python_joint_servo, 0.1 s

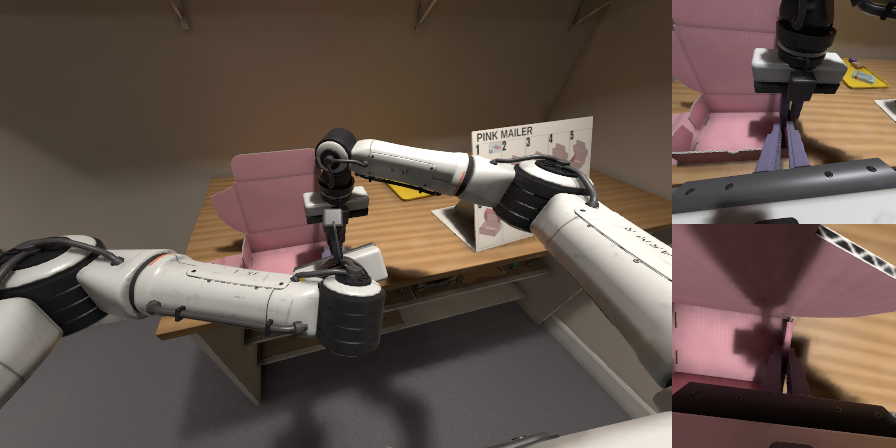R joints 86 25 -84 83 -97 92 -122, 529 -114 849, 5 0 -100, -2 -100 0, 9. L joints 82 0 -94 113 26 -101 113, 467 -95 910, 82 -13 -56, -2 -98 20, 12. Torso joints 280. Base. Head -14 40. Camera 152 -21 1259, 74 -19 -64, -25 -97 0
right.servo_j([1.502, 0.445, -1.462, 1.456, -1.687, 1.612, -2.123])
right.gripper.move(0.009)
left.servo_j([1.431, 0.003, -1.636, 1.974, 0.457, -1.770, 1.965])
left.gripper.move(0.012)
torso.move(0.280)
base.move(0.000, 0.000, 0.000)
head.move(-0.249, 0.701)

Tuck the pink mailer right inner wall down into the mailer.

right.servo_j([1.499, 0.442, -1.464, 1.453, -1.687, 1.610, -2.124])
right.gripper.move(0.007)
left.servo_j([1.463, 0.117, -1.574, 2.067, 0.596, -1.763, 1.901])
left.gripper.move(0.050)
